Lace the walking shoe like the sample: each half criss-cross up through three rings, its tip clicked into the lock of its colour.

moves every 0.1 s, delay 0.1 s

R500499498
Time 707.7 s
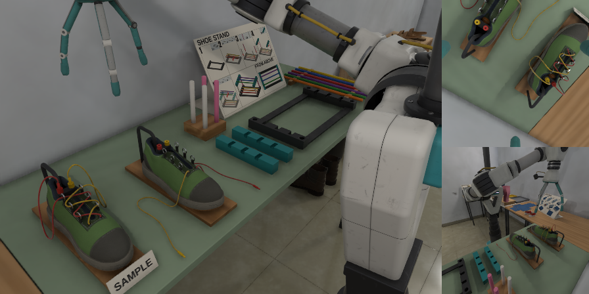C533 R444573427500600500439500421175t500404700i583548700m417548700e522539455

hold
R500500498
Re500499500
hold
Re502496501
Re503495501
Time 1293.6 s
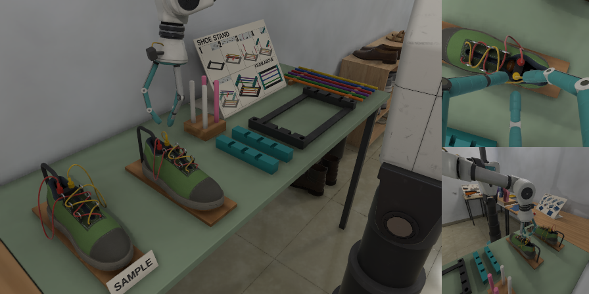C533 R467613450489597479440511580022t500483699i515509700m485509699e562517482

R496509493514496494500
R497510493513496495500e474496486
R498510494511497496500
R499506495508497497500
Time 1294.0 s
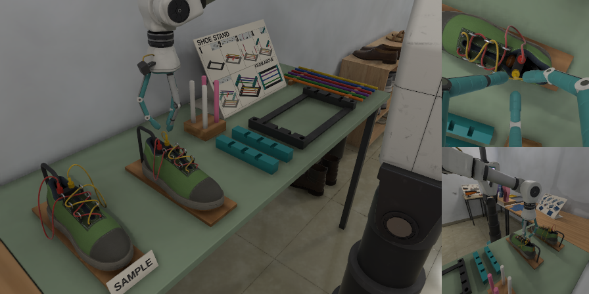C533 R466617449498600495436503577022t500483699i515509700m485509699e553515477

hold
hold
R501499499501500500500
R500499499
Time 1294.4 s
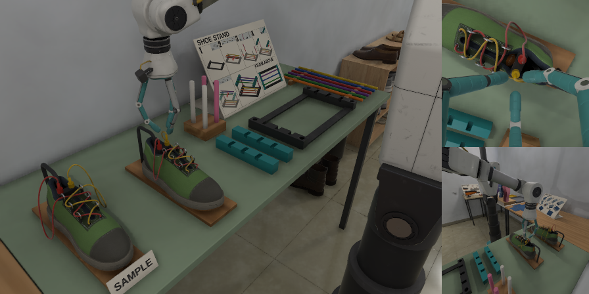C533 R466618449500600500435500576022t500483699i515509700m485509699e549514475

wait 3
R501500498
R501501498
R501503499500499500500
R501505499
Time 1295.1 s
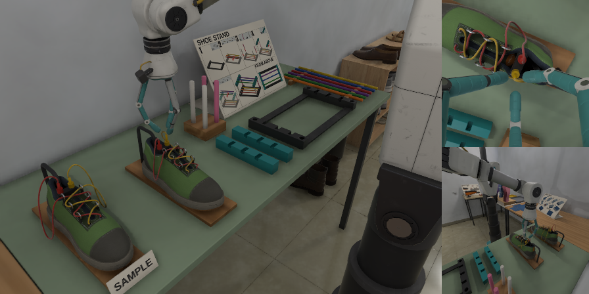C533 R466618449500600501435500576022t500483699i515509700m485509699e549514475

R501507499500499500500
R501508499500499500500
R501507499500498500500
R501507499
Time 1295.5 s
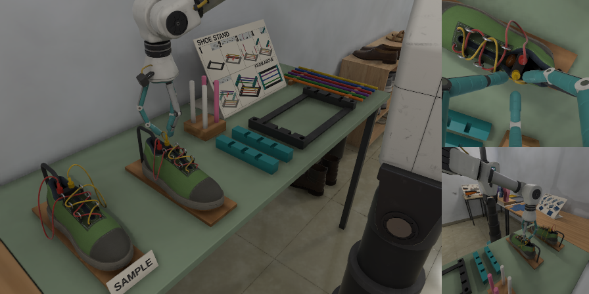C533 R466621449500600501434500575022t500483699i515509700m485509699e549516475

R500505499
R500504499500499501500
hold
hold
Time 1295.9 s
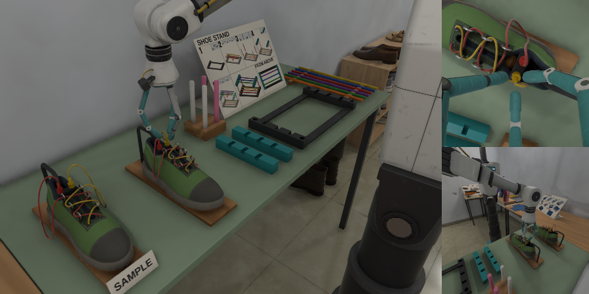C533 R467623450500600501433500574022t500483699i515509700m485509699e549517475

R500499499500500500500
hold
hold
hold
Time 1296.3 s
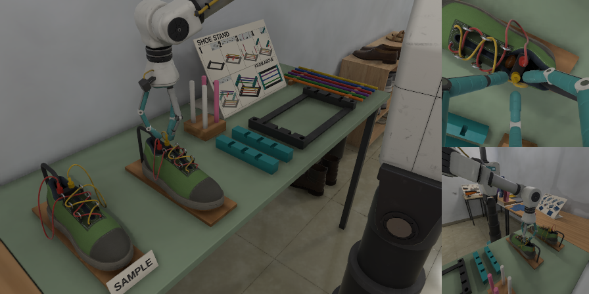C533 R466624450500600500433500574022t500483699i515509700m485509699e549517475

R500500498
R500500497
hold
hold
hold
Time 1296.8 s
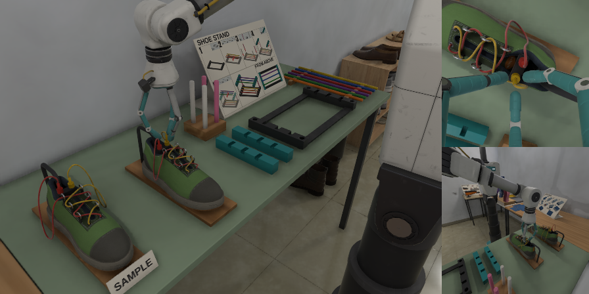C533 R466624449500600500433500574022t500483699i515509700m485509699e549517475

Rt500510500i490494500m512493498
Ri488493498
Rt500508500i489494498
Rt500503500i494497498
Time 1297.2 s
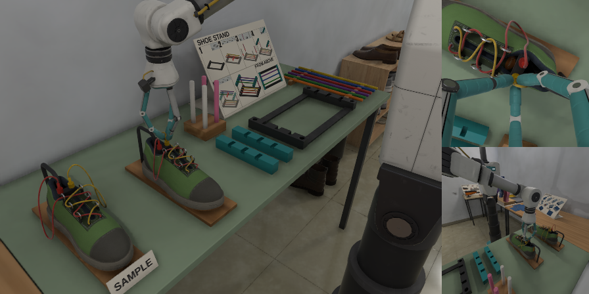C533 R466624449500600500433500574003t500491700i507504699m494503698e549517475

Rt500505500i491495497m506497499
Rt500507499i488493495m508496498
Rt500509498i485492494m511494498
Rt500511496i484490492m513494496
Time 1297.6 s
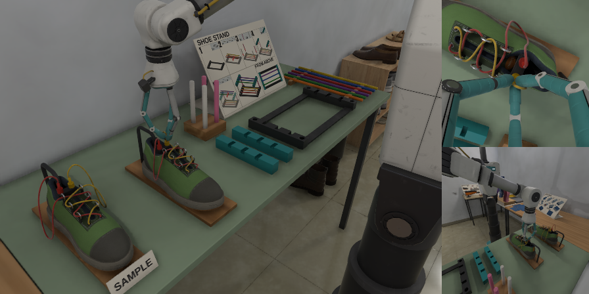C533 R466624449500600500433500574001t500491701i505503699m494503699e549517475

Rt500513495i484489492m515493494
Rt500513494m516493493
hold
hold
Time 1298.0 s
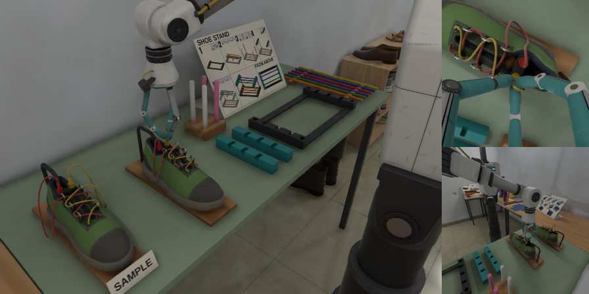C533 R466624449500600500433500574000t500492700i504504699m495503700e549517475

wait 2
R500499499
hold
R500499500
hold
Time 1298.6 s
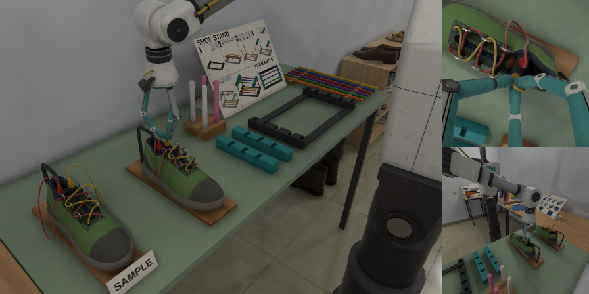C533 R466624450500600500433500574000t500492700i504503699m495503700e549517475

R500500500
hold
R500501499
R500501498
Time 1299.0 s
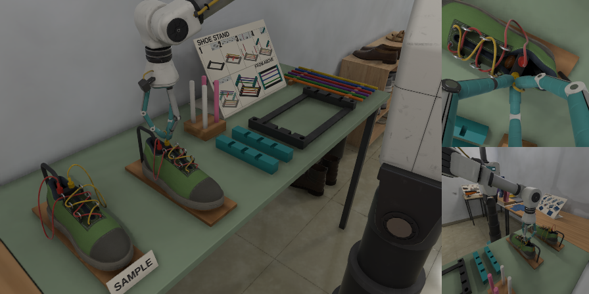C533 R466624450500600500433500574000t500492700i504503699m495503700e549518475

R500502498
hold
R500502498
hold
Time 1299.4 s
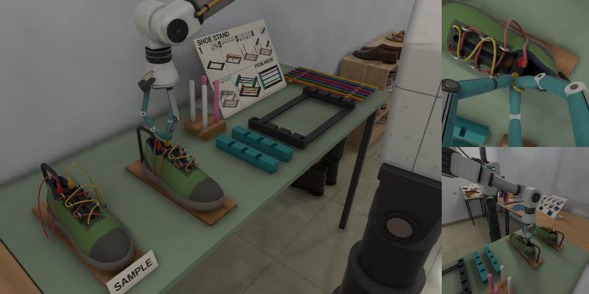C533 R466624450500600500433500574000t500492700i504503698m495502700e549518475

R500503499
hold
R500503499
hold
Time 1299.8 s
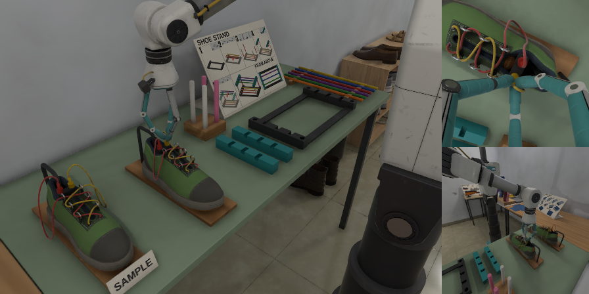C533 R466625450500600500433500574000t500492700i504503698m495502700e548518475

hold
Rt500502500i499498499m503499498
Rt500504499i498496498m505498496
Rt500506499i497494497
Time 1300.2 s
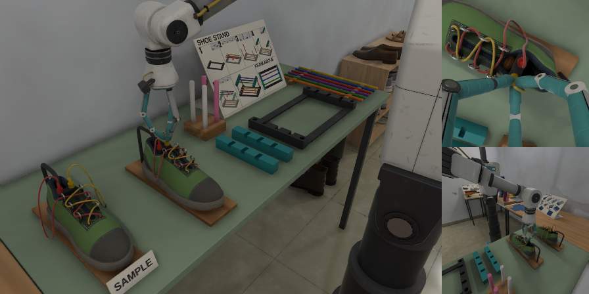C533 R466625450500600500433500574000t500492700i504504699m495503699e548518475

R501502499t500508498i495492497m508497495
Rt500511497i493491496m510496495
Rt500513496i491490496m512495496
hold
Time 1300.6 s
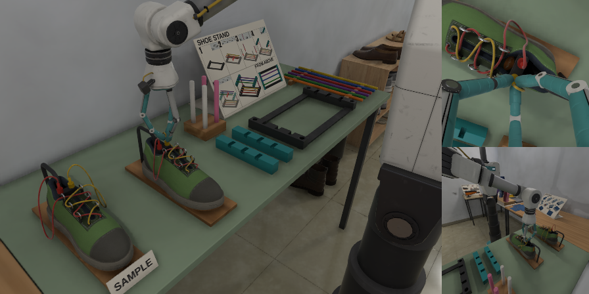C533 R466625450500600500433500574000t500491700i505503698m495503697e548518475

hold
hold
hold
hold
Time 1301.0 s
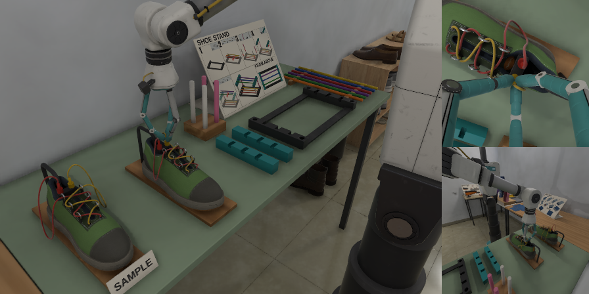C533 R466625450500600500433500574000t500492700i506503699m496503698e548518475

hold
R501502500
R501503500
hold
R501504500
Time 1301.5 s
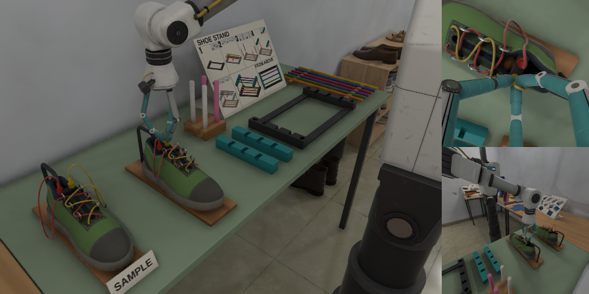C533 R466625450500600500433500574000t500492700i506503699m496503698e548519475

hold
R501504500
hold
R501503500
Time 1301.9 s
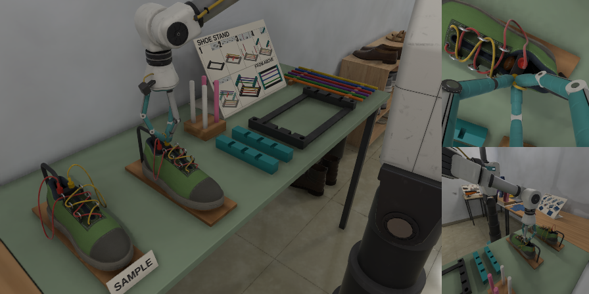C533 R466626450500600500433500574000t500492700i506502699m497504698e548519475

hold
hold
hold
hold
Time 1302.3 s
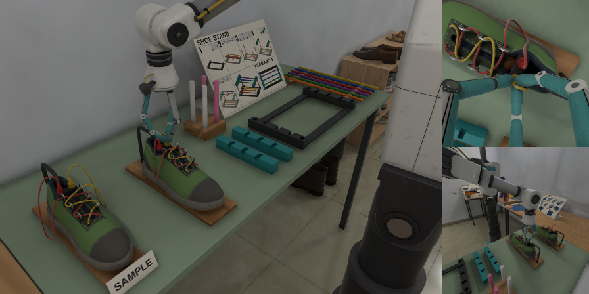C533 R466626450500600500433500574000t500492700i506502699m497504698e548519475

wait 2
R501502499
hold
R501503499
R501503499
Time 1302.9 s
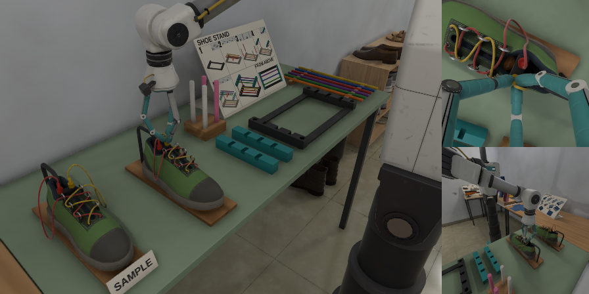C533 R466626450500600500433500574000t500492700i506502699m497504698e548519475

R501504498
hold
Rt500502499i495499499m500497500
R501504499t500503498i492498498m500495501
Rt500505497i489497497m501493500
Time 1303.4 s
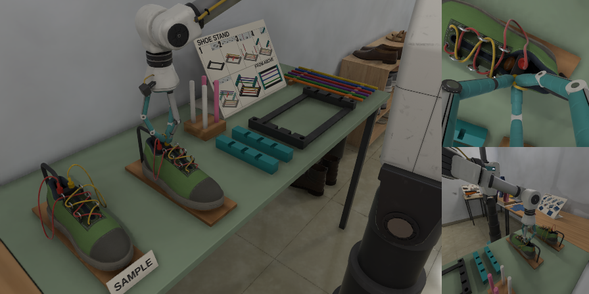C533 R466627450500600500433499574001t500492700i506503699m497504698e548519475

Rt500507497i487495495m503491499
Rt500509497i485494494m505490498
Rt500511497i484493493m507490498
hold
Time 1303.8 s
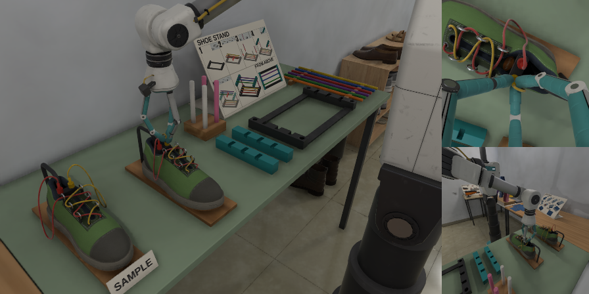C533 R466627450499600501433499574001t500491699i505503699m495503699e548519475

hold
Rt500504500i502496500m505493499
Rt500506499i504493499m505493498
R500499499500500500500t500508498i505491499
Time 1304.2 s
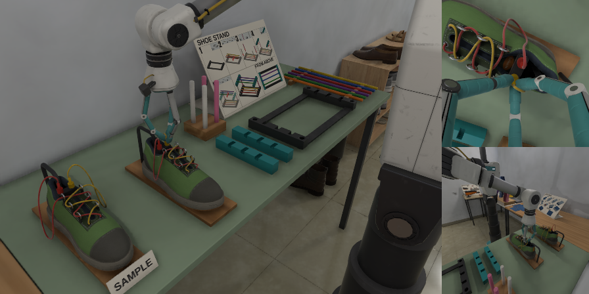C533 R466627450499600501433499574000t500491700i502505698m496502699e548519475

Rt500511497i503489498
Rt500514495i499488497
Rt500516494i492493496
hold
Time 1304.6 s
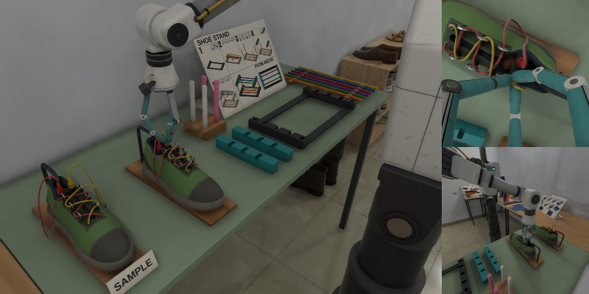C533 R466626450500600501433499574003t500491701i509496698m496502700e548519475

Rt500502499i495508501
Rt500491499i506513503m490506500
Rt500493498m492505499
Rt500492498i507517502m493506498
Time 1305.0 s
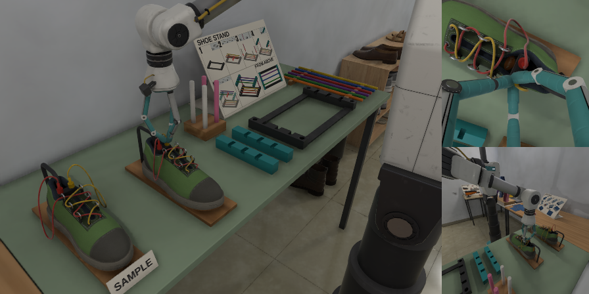C533 R466627450500600500433499574003t500492699i508497698m493500700e548519475

Rt500495501i504507501m496504500
Rt500498502i501501500m499502501
Ri499496499m501501501
hold
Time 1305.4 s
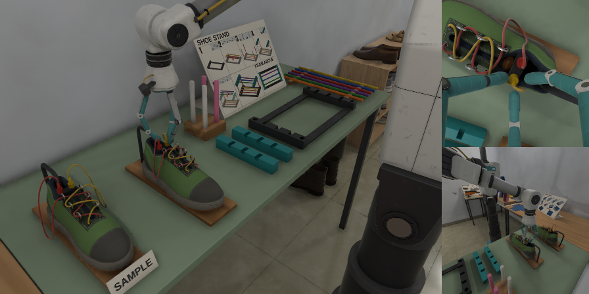C533 R466627450499600501433499574022t500483699i514512700m485507699e548519475

Rt500501500
Ri500499500
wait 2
R501498498
R501497497
R501496497
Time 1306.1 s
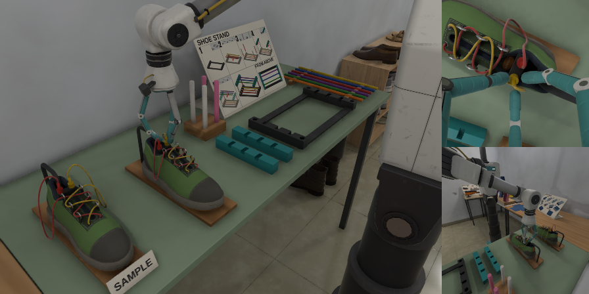C533 R466626450499600501433499574018t500485699i514508699m486507699e549519475

R501496497
hold
hold
hold
Rt500509500i492495500m508496500
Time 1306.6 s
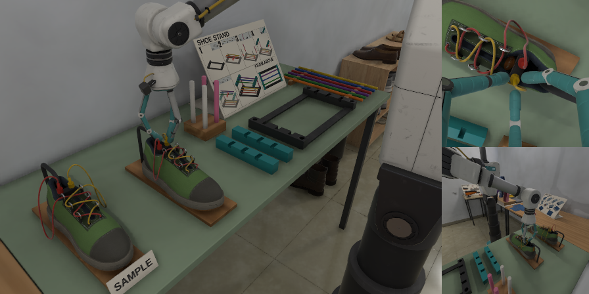C533 R466626450499600501433499574018t500485699i514508699m486507699e549519475

hold
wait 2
Rt500503500i497498500m504498500
R500499498t500504499i495498499m505497499
Rt500505499i494497499m507496499
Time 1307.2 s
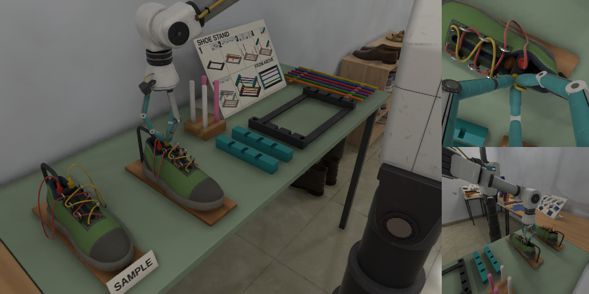C533 R466626450499600501433499574003t500493700i507504700m493504700e549519475

Rt500506498i493497498m508495497
Rt500506497i492496497m509495496
Rt500507496i492496496m509494495
hold
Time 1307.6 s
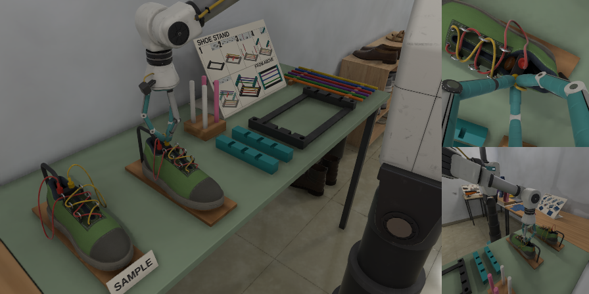C533 R466626450499600501433499574001t500493699i506504700m494504700e549519475

hold
hold
hold
hold
R500498498
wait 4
R500497498
hold
hold
